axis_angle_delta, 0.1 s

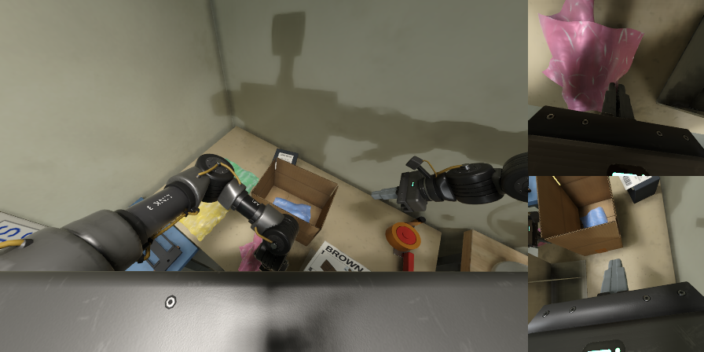R 388 -364 278, 29 50 -82, 87 -50 0, 0. L 217 -22 51, 0 0 -100, -59 -81 -1, 3. Base. Head 0 56. Camera 121 -1 784, 56 0 -83, 0 -100 0

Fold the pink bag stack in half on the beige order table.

right position: 0.0 0.0 0.0; gripper: 0.0
left position: 1.4 1.7 3.9; gripper: 0.0
base: 0.0 0.0 0.0
head: 0.1 0.1
